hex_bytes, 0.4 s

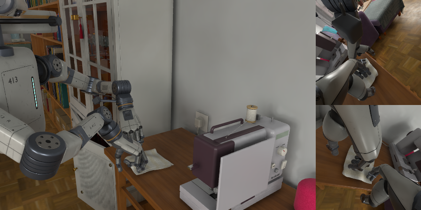R -98 492 782, -7 100 -1, 97 7 22, 47, tips 15 15 124, 21 78 125, 4 77 125, -8 30 78, -19 32 73. L -111 456 886, 6 99 16, -31 -13 94, 36, tips 15 -21 124, 21 -72 126, 4 -72 126, -13 -72 122, -27 -75 109. Camera 512, 0 32 95, 100 0 0

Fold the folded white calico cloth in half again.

80080080080080080081B80080080080080080080080080080080080080080080081478786C800800800A0B800800800800800800800800800800800800800800800
